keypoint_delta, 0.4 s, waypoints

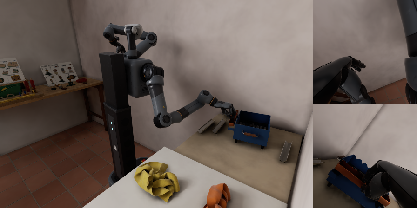R 474 538 1068, 41 89 -20, 77 -46 -45, 0, tips 16 41 122, 24 55 124, 6 54 124, -13 42 57. L -316 186 1612, -1 100 1, -49 0 -87, 96, tips 17 13 122, 29 -106 123, 6 -107 125, -18 -107 121. Base. Camera 1424, -1 37 93, 100 4 0

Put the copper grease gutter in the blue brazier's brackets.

R508510501495500494495501494t505528485i499484492m500486491r500499501 L500500500499500501500500500t500500500 B500500500
